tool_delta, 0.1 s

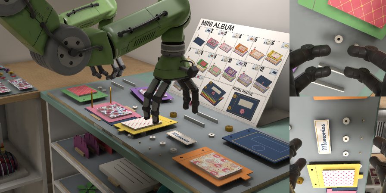R 71 372 980, 0 100 -1, -82 0 -57, 111, tips 18 -64 147, 18 63 147, -18 63 147, -18 -64 147. L -136 418 1438, 0 100 0, -84 0 54, 22, tips 18 21 130, 18 -18 130, -18 -17 130, -18 17 130. Base. Camera 1277, 0 32 95, 100 -1 0

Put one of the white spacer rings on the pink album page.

R558489501500500500501t500501500i500500500m500500500r500500500 L500500500500500500501t500500500i500497501m500497501r500502500 B500500500
